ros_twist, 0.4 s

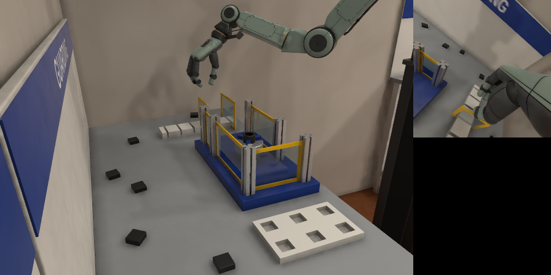R 626 -343 216, 0 0 -100, 99 12 0, 27, tips 20 33 149, 27 78 150, 5 79 150, -16 80 145. Base. Camera 900 873 532, -20 -89 -41, -97 23 -4

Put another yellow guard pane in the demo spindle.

twist: {linear: {x: 0.011, y: -0.067, z: -0.133}, angular: {x: 0.00, y: 0.02, z: -0.04}}
gripper: {position: 0.027}
thumb: {thumb_x: 0.000, thumb_y: 0.000, thumb_z: 0.000}
index: {index_x: 0.000, index_y: 0.000, index_z: 0.000}
middle: {middle_x: 0.000, middle_y: 0.000, middle_z: 0.000}
ring: {ring_x: 0.000, ring_y: 0.000, ring_z: 0.000}
cmd_vel: {linear: {x: 0.000, y: 0.000}, angular: {z: 0.000}}
